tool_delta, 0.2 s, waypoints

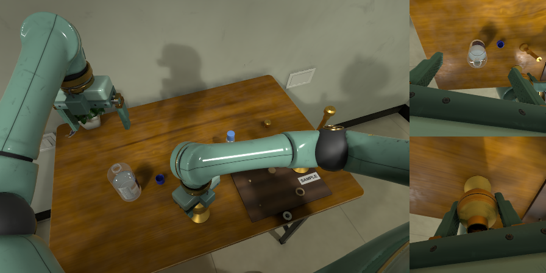R -30 608 246, 0 100 0, 71 0 71, 56. L -251 416 363, 0 100 0, 100 0 2, 110. Camera 678, -2 79 61, 100 2 0

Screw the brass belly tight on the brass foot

R500501504500500555490 L501500500
